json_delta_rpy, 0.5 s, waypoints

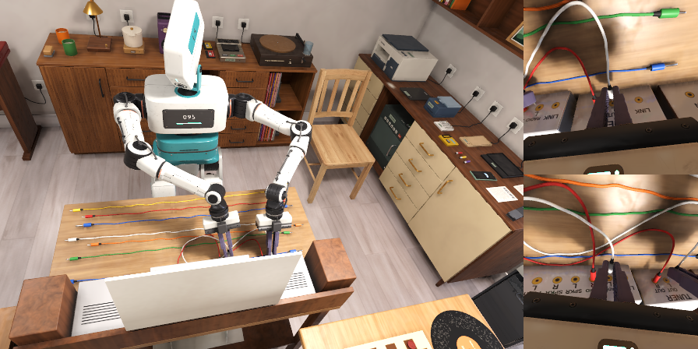R 619 109 54, 41 19 -89, 0 98 20, 10. L 640 276 54, 42 0 -91, 0 100 0, 11. Base. Camera 1222 -79 1151, -65 27 -71, 23 96 16

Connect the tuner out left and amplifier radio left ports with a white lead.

{"right": {"position": {"x": 13.5, "y": 0.0, "z": 2.4}, "rotation": {"roll": 0.0, "pitch": 0.3, "yaw": 0.1}, "grip": 0.00}, "left": {"position": {"x": 11.3, "y": -0.5, "z": 1.4}, "grip": 0.00}}
